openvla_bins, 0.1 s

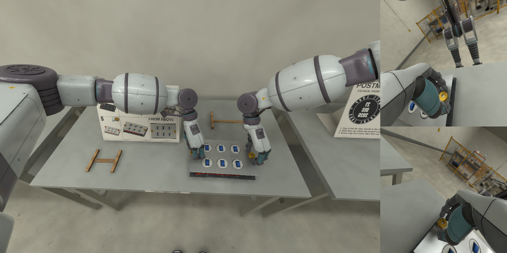R 287 129 665, -2 65 76, 27 74 -62, 32, tips 21 32 153, 34 84 154, 8 85 154. L 12 117 676, -3 64 77, -49 -68 54, 32, tips 20 -32 153, 34 -84 154, 9 -84 154. Base. Head 3 50. Camera 663, 0 -64 -77

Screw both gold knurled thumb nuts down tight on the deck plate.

128 128 128 128 106 103 69 128 128 128 128 128 128 129 128 128 128 128 128 128 107 103 70 128 128 128 128 128 128 128 128 128 128 128 128 128 128
